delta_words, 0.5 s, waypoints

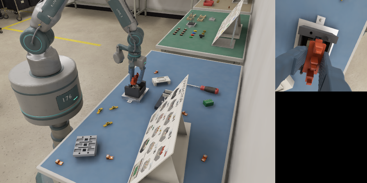R -38 631 1026, -9 99 7, -90 -11 43, 28. Base. Camera 732, -1 57 82, 100 2 0

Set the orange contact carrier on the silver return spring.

R left 1 down 11 tipaway 0 close 28 B500500500
